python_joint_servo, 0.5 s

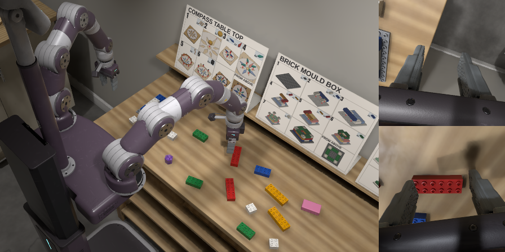R joints 8 56 12 71 1 41 42, 550 -253 78, -1 1 -100, 77 64 0, 73. L joints 22 20 35 98 1 27 -11, 394 322 131, 0 -1 -100, -19 98 -1, 48. Torso joints 805. Base. Camera -405 -883 1448, 49 44 -75, 69 -73 2
right.servo_j([0.136, 0.970, 0.217, 1.246, 0.013, 0.716, 0.737])
right.gripper.move(0.073)
left.servo_j([0.382, 0.348, 0.608, 1.712, 0.012, 0.477, -0.198])
left.gripper.move(0.048)
torso.move(0.805)
base.move(0.000, 0.000, 0.000)

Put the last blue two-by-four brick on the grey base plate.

right.servo_j([0.334, 1.128, 0.130, 1.031, -0.002, 0.854, 0.813])
left.servo_j([0.382, 0.348, 0.608, 1.712, 0.010, 0.477, -0.196])
